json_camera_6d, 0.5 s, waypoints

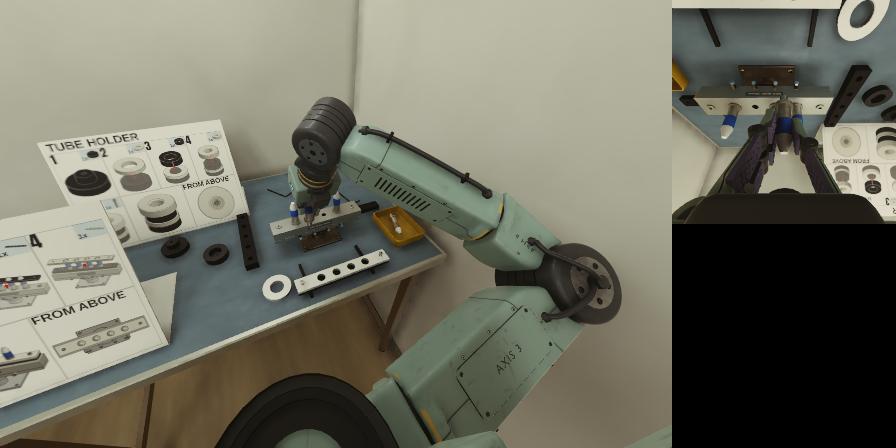R -66 -40 527, -21 32 92, -92 26 -30, 18. Base. Head -16 43. Camera 493, 0 -73 -68
{"arm": {"position": [-0.066, -0.040, 0.527], "rotation": [0.342, 0.908, -0.243, -0.917, 0.265, -0.299], "gripper": 0.018}, "base": [0.000, 0.000, 0.000], "head": [-0.281, 0.749]}

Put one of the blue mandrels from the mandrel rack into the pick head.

{"arm": {"position": [-0.031, -0.077, 0.574], "rotation": [0.341, 0.908, -0.243, -0.918, 0.267, -0.292], "gripper": 0.000}, "base": [0.000, 0.000, 0.000], "head": [-0.281, 0.749]}
